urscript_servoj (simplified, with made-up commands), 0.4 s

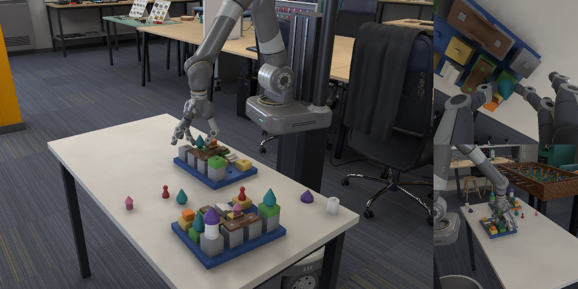R joints -5 12 12 129 -16 46 49, 438 115 79, 0 0 -100, 76 -65 0, 30, tips 0 -28 176, 30 96 176, 0 26 178, -30 95 176. Torso joints 630. Base. Camera 854 1399 684, -32 -85 -42, -94 35 0
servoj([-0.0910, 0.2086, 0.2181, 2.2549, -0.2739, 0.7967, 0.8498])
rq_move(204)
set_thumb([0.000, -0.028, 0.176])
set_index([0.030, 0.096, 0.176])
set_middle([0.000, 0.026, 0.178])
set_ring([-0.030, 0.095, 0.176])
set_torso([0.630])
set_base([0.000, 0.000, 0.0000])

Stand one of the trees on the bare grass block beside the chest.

servoj([-0.0998, 0.2109, 0.2087, 2.2552, -0.2707, 0.7933, 0.9029])
rq_move(229)
set_thumb([0.000, -0.017, 0.173])
set_index([0.030, 0.095, 0.176])
set_middle([0.000, 0.009, 0.172])
set_ring([-0.030, 0.094, 0.176])
set_base([0.000, 0.000, -0.0001])
